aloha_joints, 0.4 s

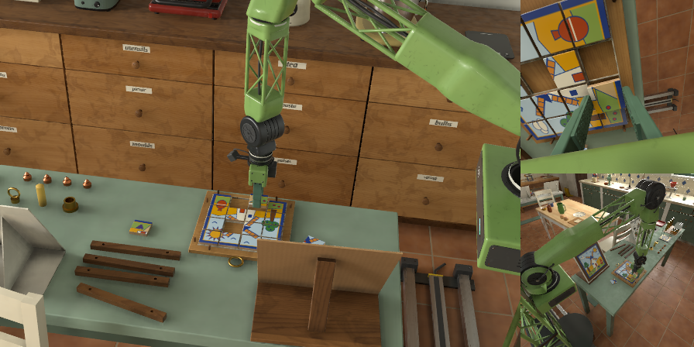R joints 15 64 116 20 0 -42, 724 -182 38, 0 0 -100, 12 -99 0, 49. Torso joints 902. Base. Camera 410 1330 1262, 16 -79 -59, -97 -24 5
[0.267, 1.122, 2.021, 0.344, -0.003, -0.733, 0.47, 0.902, 0.000, 0.000, 0.000]

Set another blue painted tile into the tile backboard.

[0.269, 1.123, 2.020, 0.353, -0.002, -0.728, 0.42, 0.902, 0.000, 0.000, 0.000]
